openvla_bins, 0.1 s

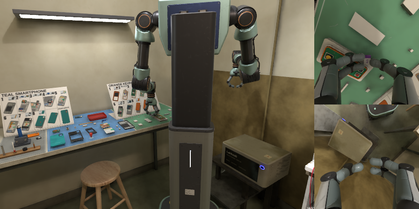R 581 -125 1400, 3 96 27, -93 -7 36, 13, tips 0 -15 130, 12 14 130, -12 15 131. L -42 87 1477, 3 96 27, -88 -10 46, 9, tips 0 15 130, 12 -12 130, -12 -11 130. Base. Camera 511, -3 -96 -27

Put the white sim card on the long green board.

128 128 128 128 128 128 26 128 128 128 128 128 128 128 128 128 134 128 128 128 141 132 0 128 128 128 128 128 128 128 128 128 128 128 128
